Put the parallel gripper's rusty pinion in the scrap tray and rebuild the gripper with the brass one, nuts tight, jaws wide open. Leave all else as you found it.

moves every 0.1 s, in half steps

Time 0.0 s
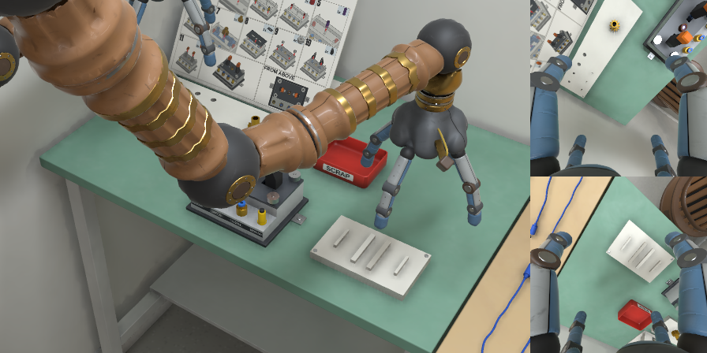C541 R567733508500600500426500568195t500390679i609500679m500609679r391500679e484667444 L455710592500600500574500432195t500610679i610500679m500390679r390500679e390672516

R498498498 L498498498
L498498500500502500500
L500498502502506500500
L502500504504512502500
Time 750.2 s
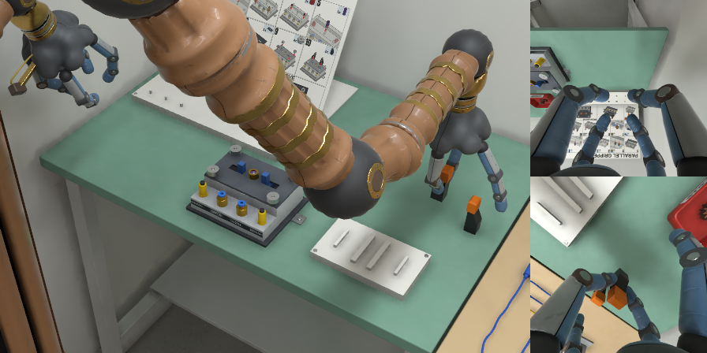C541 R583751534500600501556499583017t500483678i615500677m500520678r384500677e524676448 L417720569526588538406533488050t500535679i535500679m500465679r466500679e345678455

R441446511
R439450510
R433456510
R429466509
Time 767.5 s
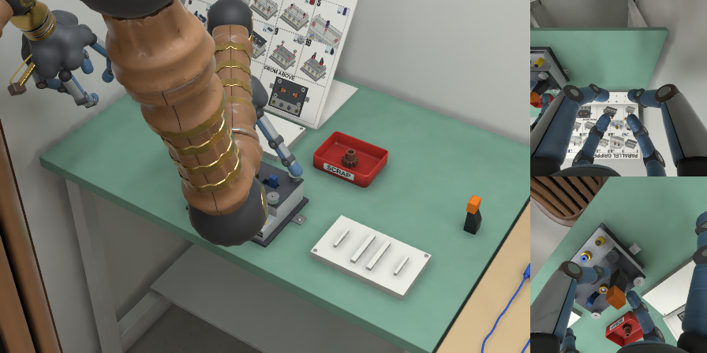C541 R486749553500600500556500583047t500466679i644500659m500533678r357500660e487690449 L417720570526588538406533488050t500535679i535500679m500465679r466500679e346679455

Rr498500498
R498498498r497500497
R498494498r497500497
R498484498r495500496
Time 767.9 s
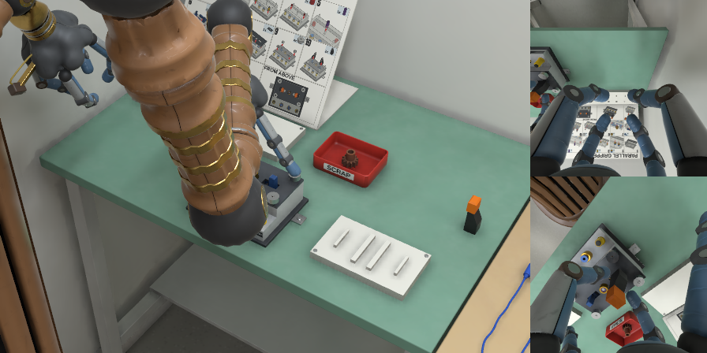C541 R485748553500600500556500583047t500466679i646500657m500533678r359500662e487690449 L417720570526588538406533488050t500535679i535500679m500465679r466500679e346679455

R500474498r497500497
R500464498
R500458498r495500496
R500454500r497500497
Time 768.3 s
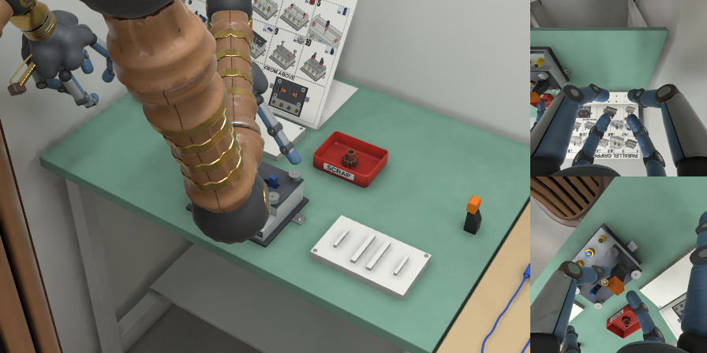C541 R486740553500600500556500583047t500466679i646500658m500533678r358500662e488689450 L417720570526588538406533488050t500535679i535500679m500465679r466500679e346679455

R498456498
R498468498r495500496
R498480498r495500496
R498488498
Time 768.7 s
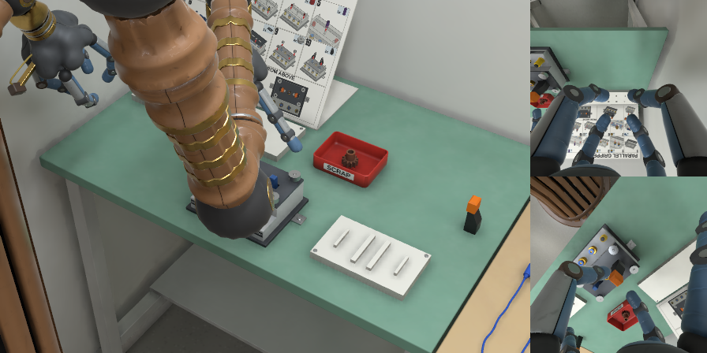C541 R485734553500600500556500583047t500466679i646500658m500534678r356500660e489689452 L417720570526588538406533488050t500535679i535500679m500465679r466500679e346679455

Rr497500497
Rr498500498
hold
R502500498
R511498495
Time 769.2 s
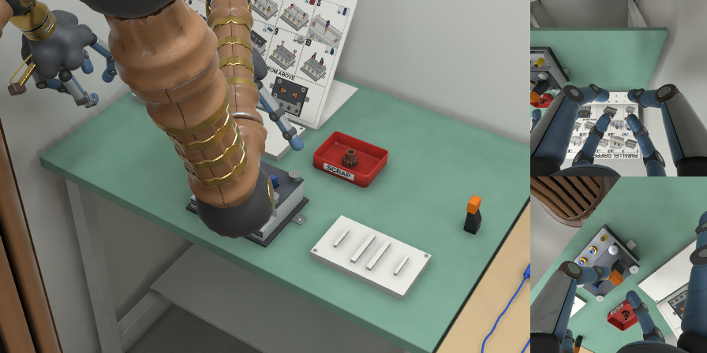C541 R485734553500600500556500583047t500466679i646500658m500534678r354500658e490689452 L417720570526588538406533488050t500535679i535500679m500465679r466500679e346679455

R521496490
R538494485
R556492483
R570496480
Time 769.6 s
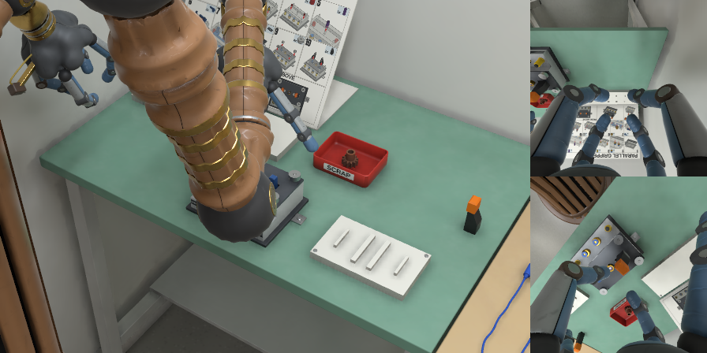C541 R492733551500600500556500583047t500466679i646500658m500534678r354500658e491689450 L417720570527588538406533488050t500535679i535500679m500465679r466500679e346679455

R578500477
R582502477
R580504477
R578504479e525496490
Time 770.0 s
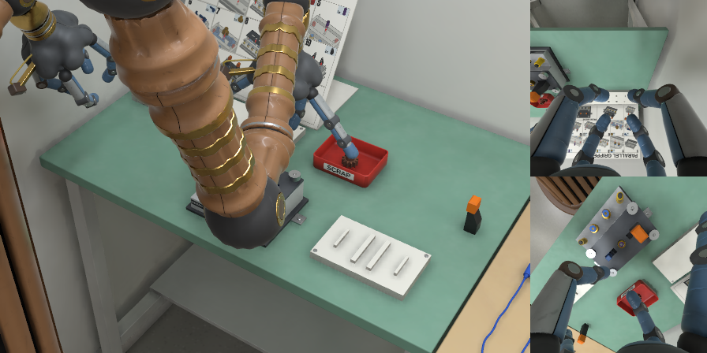C541 R511733546499600500556500583047t500466679i646500658m500534678r354500658e493689447 L417720570526588538406533488050t500535679i535500679m500465679r466500679e346679455

R578504477
R580506477
R580508477
R583506476
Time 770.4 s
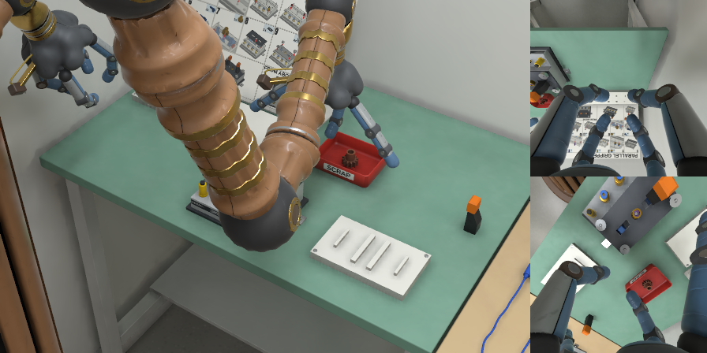C541 R529735542499600500556500583047t500466679i646500658m500534678r354500658e498688445 L417720570526588538406533488050t500535679i535500679m500465679r466500679e345679455

R580506477
R580504479
R580504479
R578506479
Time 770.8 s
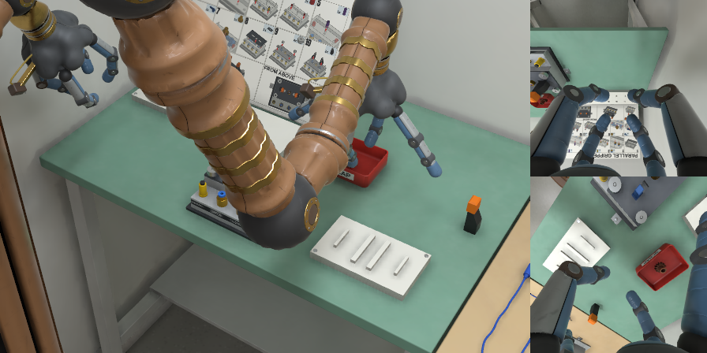C541 R547737537499600500556501583047t500466679i646500658m500534678r354500658e505686445 L417720569526588538406533488050t500535679i535500679m500465679r466500679e346679455

R578508477
R578508477e543484496
R580508479
R582506479
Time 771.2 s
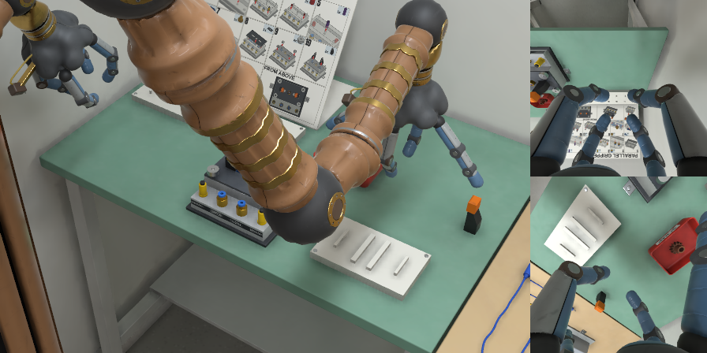C541 R565739533499600500556501583047t500466679i646500658m500534678r354500658e513683444 L417720569526588538406533488050t500535679i535500679m500465679r466500679e345679455

R580506477
R580506479
R580506479
R580510479
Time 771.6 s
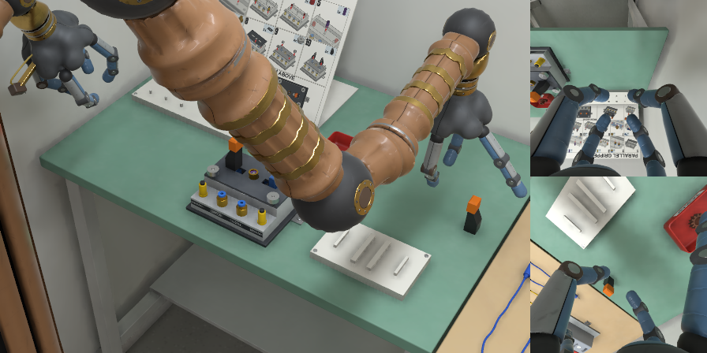C541 R581741529499600500556501583047t500466679i646500658m500534678r354500658e522678445 L417720569526588538406533488050t500535679i535500679m500465679r466500679e345679455

R574518481
R562528484
R547534488
R529530493
